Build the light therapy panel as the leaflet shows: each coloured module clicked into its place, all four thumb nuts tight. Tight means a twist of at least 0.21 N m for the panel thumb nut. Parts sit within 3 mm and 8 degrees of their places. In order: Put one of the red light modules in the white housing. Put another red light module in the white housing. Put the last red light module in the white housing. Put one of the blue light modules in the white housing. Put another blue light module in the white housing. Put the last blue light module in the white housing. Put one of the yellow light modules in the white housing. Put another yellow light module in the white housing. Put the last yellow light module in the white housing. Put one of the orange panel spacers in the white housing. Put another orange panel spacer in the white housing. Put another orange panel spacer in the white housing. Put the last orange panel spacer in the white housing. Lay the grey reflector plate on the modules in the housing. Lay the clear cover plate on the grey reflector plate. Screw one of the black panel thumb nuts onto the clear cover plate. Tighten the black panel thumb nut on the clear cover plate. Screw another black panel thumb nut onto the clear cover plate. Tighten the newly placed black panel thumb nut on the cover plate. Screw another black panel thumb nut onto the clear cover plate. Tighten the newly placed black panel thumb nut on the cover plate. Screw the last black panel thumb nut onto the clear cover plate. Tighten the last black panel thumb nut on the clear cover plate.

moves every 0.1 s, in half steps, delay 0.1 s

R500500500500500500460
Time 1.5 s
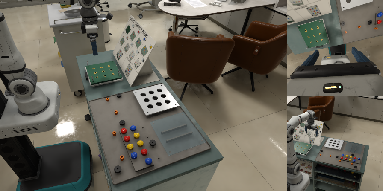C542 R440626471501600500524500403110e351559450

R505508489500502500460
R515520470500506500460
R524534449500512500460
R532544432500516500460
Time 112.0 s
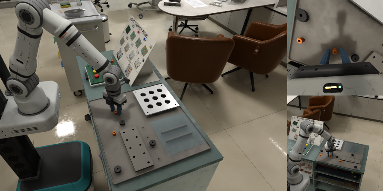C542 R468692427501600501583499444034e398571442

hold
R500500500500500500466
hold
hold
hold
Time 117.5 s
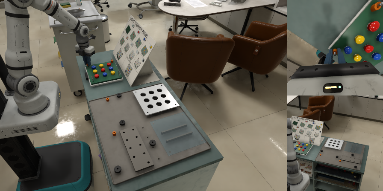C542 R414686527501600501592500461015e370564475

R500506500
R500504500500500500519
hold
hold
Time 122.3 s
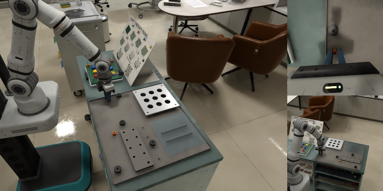C542 R453693451501600500555500417015e388567452

R502450502
R503424508500502500500
R504410520500506500500
R506422548500516500500
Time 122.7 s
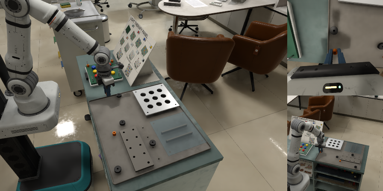C542 R453680452501600500554499416015e381564452

R511446575500526500500
R521474592500530502500
R526494598502532502500
R526504600502534500500
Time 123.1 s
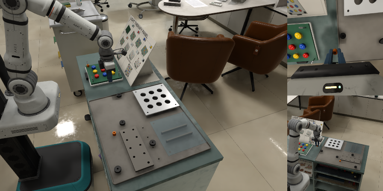C542 R455670468501600499537499407015e377563455

R524504602502536500500
R522500600502534500500
R521498596502532500500
R518500580502526500500
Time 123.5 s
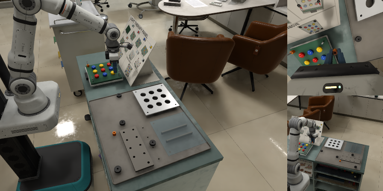C542 R459670490501600499512499401015e385566463

R513502557500520500500
R508500529
hold
hold
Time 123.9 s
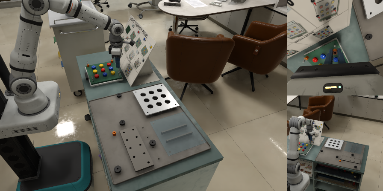C542 R461670501501600499500499400015e389569469

hold
R500518502
R500532502
R502532502500502500500
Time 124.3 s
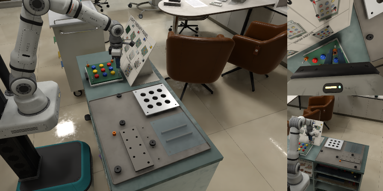C542 R461673501501600499500499400015e390569469

R502522500
R500514498
R500510498
R500510498
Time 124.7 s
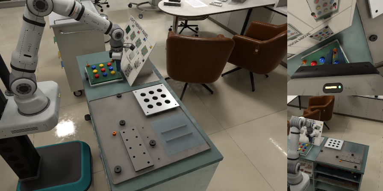C542 R462677501501600499499499400015e392570470

R500512500
hold
R498502500
hold
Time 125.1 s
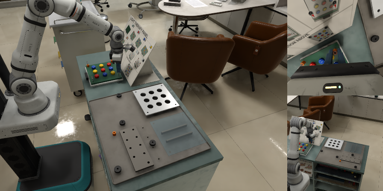C542 R462679501501600499499499400015e393571471

hold
R500516500
R500530500
R502534500
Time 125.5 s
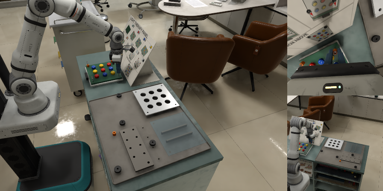C542 R461683501501600499499499400015e394572471

R502528500
R502520500
R502514500
hold
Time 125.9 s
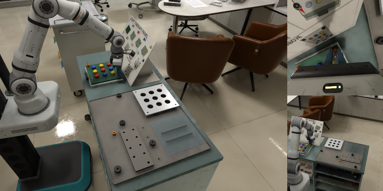C542 R462687501501600499499499400015e396573472

R500502498500500498519
hold
hold
R500502500
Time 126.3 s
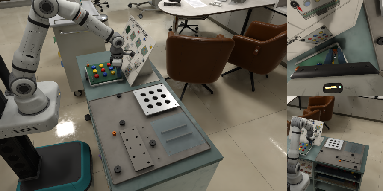C542 R462688501502600499499499400020e396573472

hold
hold
R500494500
R498472498
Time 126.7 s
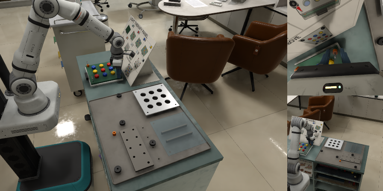C542 R462688501501600499499499400034e397573472

R495446495
R497430476500498500500
R503430453500494500500
R505458425500492502500
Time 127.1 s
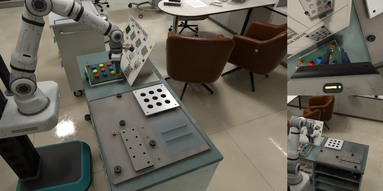C542 R461676497502600499500499400034e391570469

R505488405500492502500
R503504393500490500500
R501504389500490500500
R501506387500490500500
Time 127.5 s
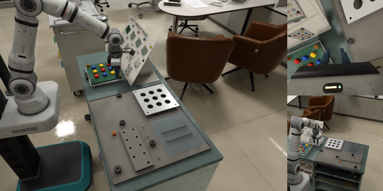C542 R463673476501600500508500400034e387567461

R503508387498490500500
R503508387498490500500
R503506387498490500500
R505502387498492500500
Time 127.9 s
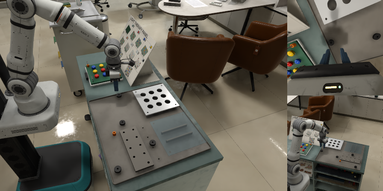C542 R463675451501600501515500401034e386566453

R507500386498492498500
R507500386498490498500
R505500389498490500500
R505504389498490500500
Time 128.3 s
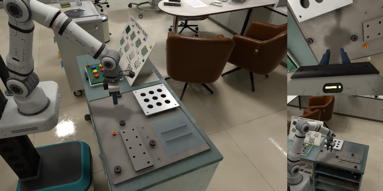C542 R465675427501600500522500402034e387566445

R505510389500490500500
R505508391500490500500
R506508397498490500500
R507518421
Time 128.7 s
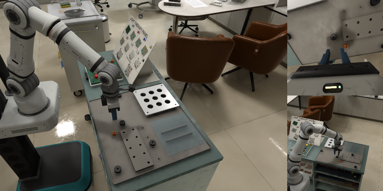C542 R466676403501600501529501404034e391569436

R506528447498496500500
R505520475
hold
R498500500
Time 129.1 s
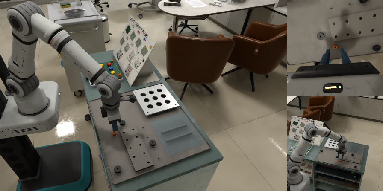C542 R467680393501600500532500405034e396572430

hold
R500504500
R500522500
R498544500
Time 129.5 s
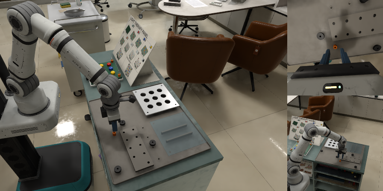C542 R467682393501600500532500405034e397573429

R496550498
R496542496
R496530498
R498520500
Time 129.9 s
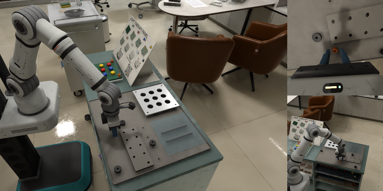C542 R466691393501600500532500405034e400575428

R500510502
hold
hold
R500498500500500500466
hold
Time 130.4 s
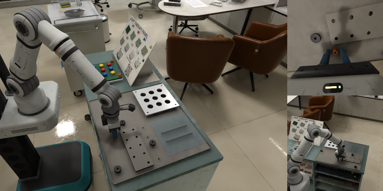C542 R466693393501600500532500405034e401576427

hold
hold
hold
hold
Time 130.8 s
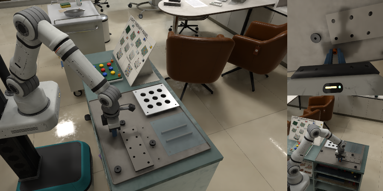C542 R466693393501600500532500405014e401576427

R500496500
R500476498
R500450498
R499424506500502500500
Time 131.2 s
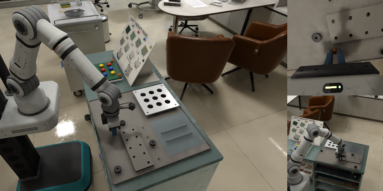C542 R466689393501600500532500405014e400575428

R494412521500504500500
R482426550500510500500
R467450578500516500500
R461474595500520500500
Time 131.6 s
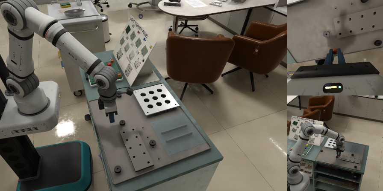C542 R463673400502600500526499403014e390569434

R457490598502522502500
R455500598502522502500
R455504598502522500500
R453504600502522500500
